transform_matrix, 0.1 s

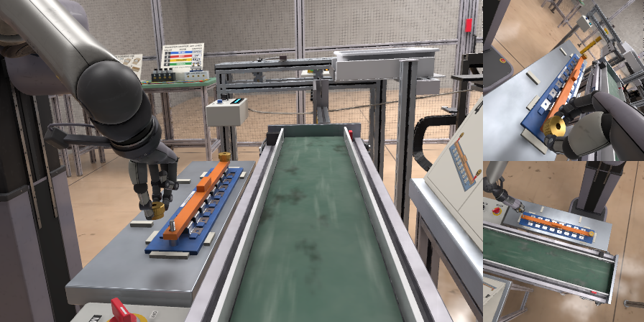R 433 -424 921, 0 0 -100, 10 99 0, 23, tips 14 22 105, 20 57 105, 6 57 105, -8 35 48. Base. Camera 656 -964 1138, -16 95 -26, 99 15 -5
matrix: -0.995 0.104 -0.002 0.433 0.104 0.995 -0.001 -0.424 0.002 -0.001 -1.000 0.921; gripper: 0.023; thumb: 0.014 0.022 0.105; index: 0.020 0.057 0.105; middle: 0.006 0.057 0.105; ring: -0.008 0.035 0.048
base: 0.000 0.000 0.000

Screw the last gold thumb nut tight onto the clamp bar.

matrix: -0.997 -0.074 -0.002 0.446 -0.074 0.997 -0.001 -0.405 0.002 -0.001 -1.000 0.921; gripper: 0.008; thumb: 0.015 0.039 0.099; index: 0.019 0.048 0.103; middle: 0.005 0.049 0.102; ring: -0.008 0.036 0.047
